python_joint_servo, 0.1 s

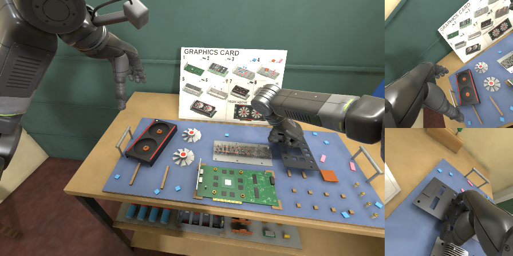R joints 104 16 -120 59 82 -93 133, 626 -237 29, 2 0 -100, 0 -100 0, 16, tips 18 25 107, 17 68 108, 6 45 64, -10 42 57, -22 41 52. L joints 92 41 -41 111 65 -115 51, 489 209 303, 0 0 -100, -100 0 0, 96, tips 15 12 123, 21 -106 124, 4 -106 125, -13 -107 122, -28 -104 102. Torso joints 205. Base. Camera 148 13 515, 73 12 -68, 14 -99 -2
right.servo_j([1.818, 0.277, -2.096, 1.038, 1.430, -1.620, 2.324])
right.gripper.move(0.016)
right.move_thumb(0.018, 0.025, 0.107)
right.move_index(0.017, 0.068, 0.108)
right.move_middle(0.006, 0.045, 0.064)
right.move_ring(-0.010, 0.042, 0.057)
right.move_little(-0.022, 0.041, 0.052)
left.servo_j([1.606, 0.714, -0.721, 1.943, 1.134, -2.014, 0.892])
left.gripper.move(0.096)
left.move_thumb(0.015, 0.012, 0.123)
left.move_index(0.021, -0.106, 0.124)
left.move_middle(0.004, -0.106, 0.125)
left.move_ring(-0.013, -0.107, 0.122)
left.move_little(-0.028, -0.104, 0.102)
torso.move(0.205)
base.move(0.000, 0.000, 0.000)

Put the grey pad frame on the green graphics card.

right.servo_j([1.829, 0.278, -2.092, 1.043, 1.432, -1.631, 2.320])
right.gripper.move(0.001)
right.move_thumb(0.019, 0.043, 0.099)
right.move_index(0.020, 0.051, 0.099)
right.move_ring(-0.010, 0.043, 0.056)
right.move_little(-0.021, 0.041, 0.053)
